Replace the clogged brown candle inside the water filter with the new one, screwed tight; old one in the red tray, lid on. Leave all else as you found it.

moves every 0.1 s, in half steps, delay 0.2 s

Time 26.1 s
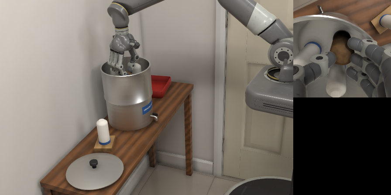C528 R463669642500600500431500427024t500477675i530517677m500525679r470519678e555573618

R498512499500394500500
R498512499500396500500
R498510499500400500500t500503500i500500499m500496499
R498500499500434500500t500501500i500499500m500498500
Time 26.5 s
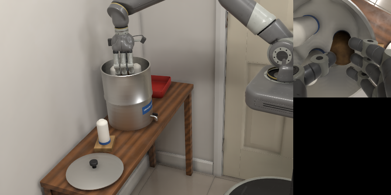C528 R463669642500600500504500400024t500477675i530519678m500525679r470519678e556574623

R498486499500480500500t500499500i500499500m500501500r500501500
R498480499500536500500t500498500i500502500m500501500r500502500
R500480500500582500500i500504500m500501500r500504500
R502486501501598498500i500505500m500499499
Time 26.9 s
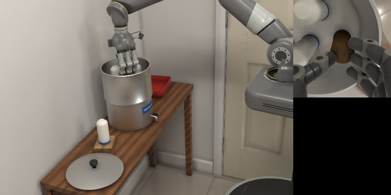C528 R463667642500600500537500407024t500477675i530519678m500525679r470520678e557575625

R500494500501600498500t500498500
R500500500500600500500t500498500i500501500
R500500500500602500500t500502500i500498500m500498500r500499500
R502500501500602500500t500503501i500496500m500495500r500496500
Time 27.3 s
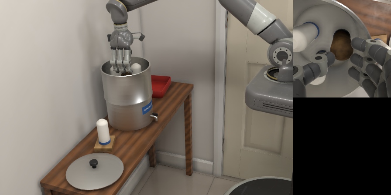C528 R463665641501600500464500407026t500475675i530524678m500524678r470523678e556573621

R500500500503602499500i500496500
R500500500501602498500t500499500i500500501m500499500r500501500
R500500500500602500500t500505498i500497499m500498499r500498499
R502500501500604500500t500502500i500499500m500499500r500499500
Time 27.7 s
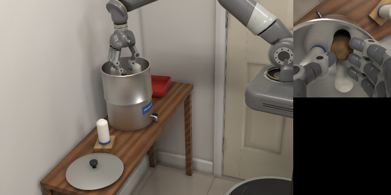C528 R463665642501600500408501460020t500477676i530520678m500520678r470520678e555572616

R500500500500604500500t500503500i500498500m500498500
R500500500502602501500t500506498i500497499m500497499r500497499
R500500500502602501500t500509497i500495499m500495499r500495499
R500500500500604500500t500498501i500501500m500501500r500500501
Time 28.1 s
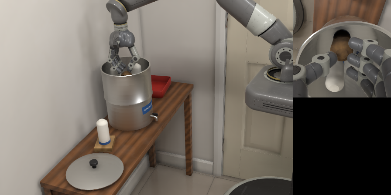C528 R463665642501600500407501538016t500480675i530519678m500519678r470520677e553572612

R500500500500604500500m500502501
R500500500500602500500i500503501
R500500500500602500500
R500500500500602500500
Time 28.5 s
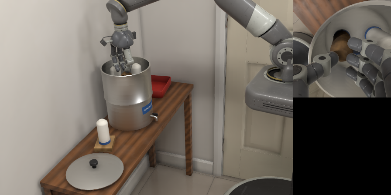C528 R463665642500600500463500593014t500481675i530518677m500518678r470518678e552572606

R500500500501602498500
R502500501501604498500
R500500500500604500500
R500502500500604500500
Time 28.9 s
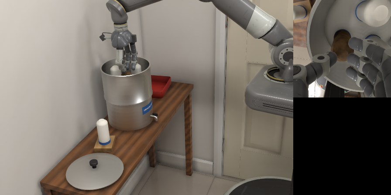C528 R463665642501600500540500592016t500479676i530519678m500519678r470519678e549573601

R500500500503606499500
R500500500503608499500
R500500500500608500500
R502504501500606500500
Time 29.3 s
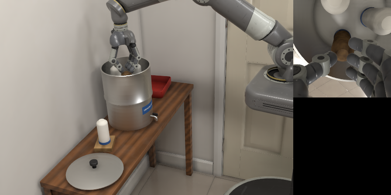C528 R463665642500600500594500533016t500479676i530519678m500519678r470519678e547574596

R502506501500608500500
R500506500500584500500
R500502500501538498500
R500500500
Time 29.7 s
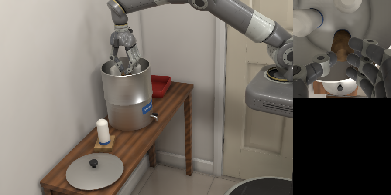C528 R463666642500600499589500454016t500479676i530519678m500519678r470519678e544577590

hold
hold
R500512500
R500522500t500504500i500496500m500496500r500495500
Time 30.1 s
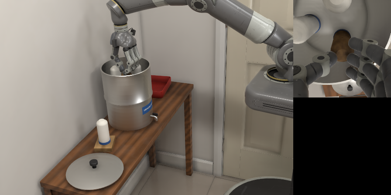C528 R463666641501600500584499446016t500479676i530519678m500519678r470519678e543578588

R500522500i500495500
R499522502500492500500t500499500i500495500m500500501r500494500
R499522502500454500500t500499500i500495500r500494500
R499522502500412500500i500495500r500494500
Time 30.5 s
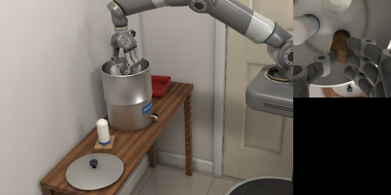C528 R463668641501600500585499447016t500480676i530516678m500519678r470515678e543579588

R499520502499394502500i500495500m500499500r500494500
R499518502499390502500i500495500m500499500
R499518502500390500500t500502499i500499499m500497499r500499499
R499518502500390500500t500504499i500500499m500496499r500499499
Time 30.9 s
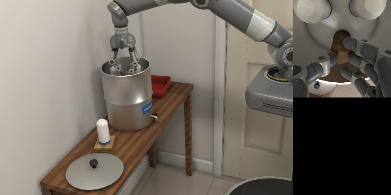C528 R463668641500600500600500509019t500480675i530510678m500522678r470508678e545577592

R499518502500390500500
R499516502498390499500
R499516502498392499500
R499516502498394499500
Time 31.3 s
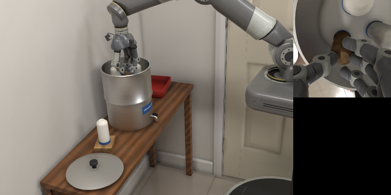C528 R463669641500600501560499580019t500481675i530509677m500523678r470507678e548574598

R498516504498394499500
R498516504498394499500
R498516504497396501500
R497516501497396501500
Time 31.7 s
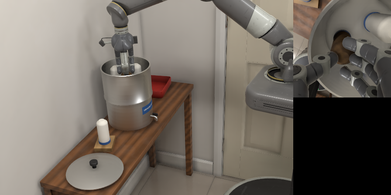C528 R463668641501600500483500599019t500481675i530509677m500523678r470507678e550573604

R497516501500394500500
R497516501500394500500
R497516501498394499500
R497516501498396499500
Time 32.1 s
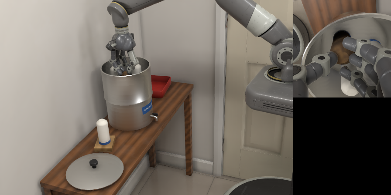C528 R463668642500600500418500557019t500480675i530509677m500522678r470507678e552572609

R497516501500396500500
R498516499500394500500
R498516499500394500500
R498516499498396499500
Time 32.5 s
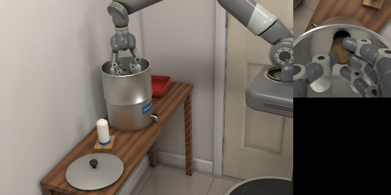C528 R463668642500600500402500481019t500480675i530509677m500522678r470507678e554572614

R498516499499394497500
R498516499501394498500
R498516499500396500500
R498516499498396499500
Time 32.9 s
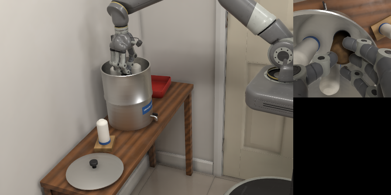C528 R463668642500600500446500416019t500480675i530509677m500523678r470507678e555573619

R498516499498396499500
R498516499500400500500t500503500
R499506497500430500500t500501500m500498500
R499494497t500499500m500499500
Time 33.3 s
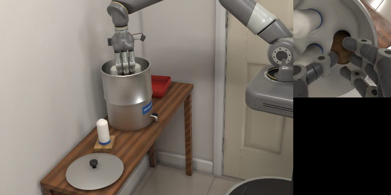C528 R463668642500600500521500402019t500481675i530509677m500523678r470507678e556574624

R499486497500524500500t500498500i500502500m500502500r500502500
R501480498500572500500t500497500i500504500m500504500r500504500
R500484500500598500500t500493500i500511500m500507500r500511500
R499494502501602498500t500495501i500513501m500503500r500515501
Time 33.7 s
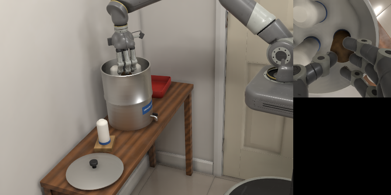C528 R463666641500600500525500403021t500479675i530510677m500523678r470508678e557574624

R500500500501600498500t500502501i500505501m500494500r500508501
R500500500500600500500m500491500e497496488
R502500501500602500500r500499500
R502500501500602500500i500499500
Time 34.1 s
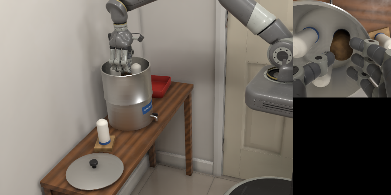C528 R463665641500600500450500413025t500476676i530520678m500524678r470520678e556573620

R500500500500602500500
R500500500500604500500
R499500502500604500500
R500500500500602500500
